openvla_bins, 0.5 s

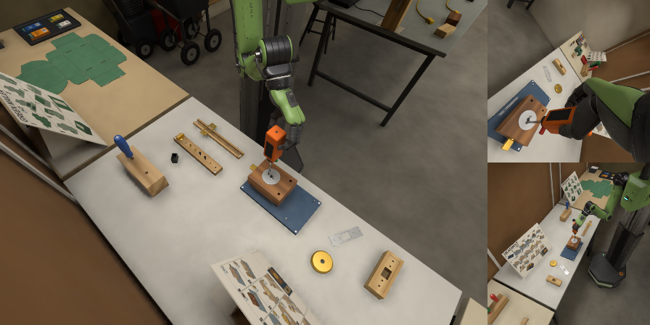R 97 -64 683, -31 72 62, 71 61 -35, 36, tips 14 19 124, 21 70 125, 4 70 125, -13 70 121. Base. Camera 806, 1 -54 -84

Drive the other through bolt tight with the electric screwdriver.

128 128 128 128 128 128 55 129 128 128 128 128 128 128 128 128 128 128 128 128 128 128
